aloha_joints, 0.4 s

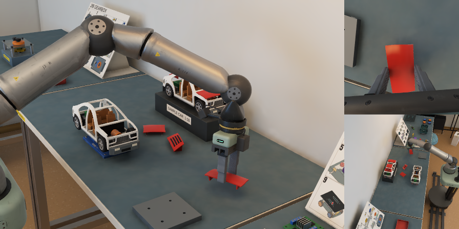R joints -5 59 -50 74 39 68 -159, 605 -253 59, -10 -6 -99, 92 38 -11, 49. Torso joints 525. Base. Camera -78 -1051 671, 50 77 -39, 84 -54 0
[-0.080, 1.037, -0.873, 1.292, 0.680, 1.194, -2.771, 0.44, 0.525, 0.000, 0.000, 0.000]

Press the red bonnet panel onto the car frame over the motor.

[-0.381, 0.904, -1.044, 1.605, 0.782, 1.195, -2.228, 0.35, 0.525, 0.000, 0.000, 0.000]
